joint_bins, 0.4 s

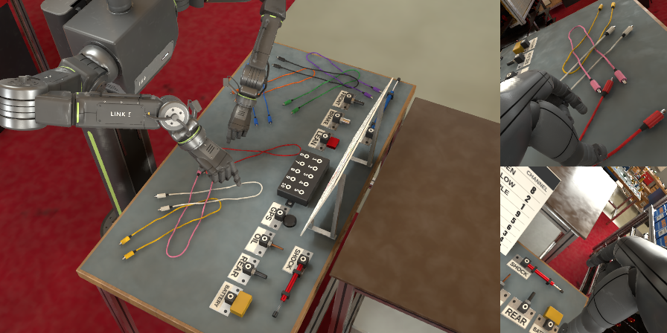R joints -22 126 25 120 88 -48 56, 498 -275 376, 0 0 -100, 100 0 0, 61, tips 13 -11 103, 13 89 104, 5 37 63, -9 34 56, -18 32 50. L joints 82 48 -125 122 77 -22 1, 316 71 82, -24 -7 -97, -26 96 0, 25, tips 12 -13 105, 13 -66 105, 5 -37 62, -8 -34 55, -18 -33 50. Torso joints 752. Base. Camera 948 -920 1381, -31 54 -78, 89 46 -3

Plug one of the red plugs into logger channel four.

127 128 127 129 126 129 130 192 128 128 128 128 128 128 128 128 128 128 128 128 128 128 128 102 132 143 112 193 126 80 80 128 128 128 128 128 128 128 128 128 128 128 128 128 128 128 130 128 128 128
